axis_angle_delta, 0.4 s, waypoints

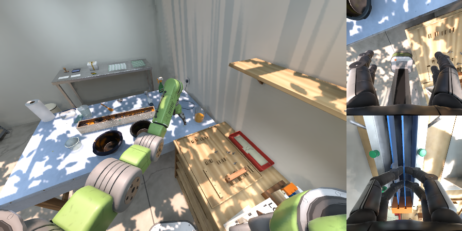R 126 -685 143, 0 0 -100, -35 94 0, 0, tips 19 -6 145, 18 7 146, -18 7 146, -18 -6 146. L 635 -38 293, 0 0 -100, 0 -100 0, 126, tips 18 74 147, 18 -74 147, -18 -74 147, -18 74 147. Base. Camera 116 -8 838, 73 -4 -68, -6 -100 0

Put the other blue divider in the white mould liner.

right position: 0.0 0.0 -0.4; thumb: 0.0 1.6 -0.8; index: -0.1 -2.3 -1.3; middle: -0.1 -2.4 -1.3; ring: -0.1 2.4 -1.3
left position: 0.0 0.0 0.0; rotation: -0.70 -0.71 -0.05 0.1
base: 0.0 0.0 0.0
